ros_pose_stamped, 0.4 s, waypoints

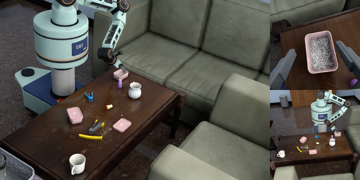R 340 194 495, 6 67 -74, 100 -9 0, 80. Camera 1422 -1424 1696, -41 71 -58, 83 56 9
pose: {position: {x: 0.3400, y: 0.1936, z: 0.4954}, orientation: {x: -0.690, y: -0.629, z: -0.265, w: 0.241}}
gripper: {position: 0.0800}

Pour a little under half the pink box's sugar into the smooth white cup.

pose: {position: {x: 0.3494, y: 0.2123, z: 0.4796}, orientation: {x: -0.687, y: -0.621, z: -0.282, w: 0.252}}
